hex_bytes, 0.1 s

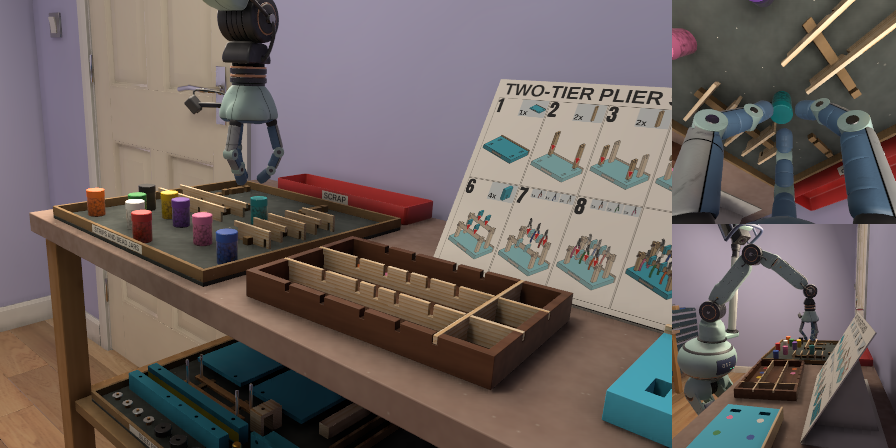R -141 189 1004, 0 100 0, 43 0 90, 26, tips 0 -21 146, 18 11 147, -18 11 146. Base. Camera 280, 1 26 97, 100 -4 0

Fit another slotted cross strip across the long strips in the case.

8F08657FB8057F98BCD0B800800800800800800800800800800800800
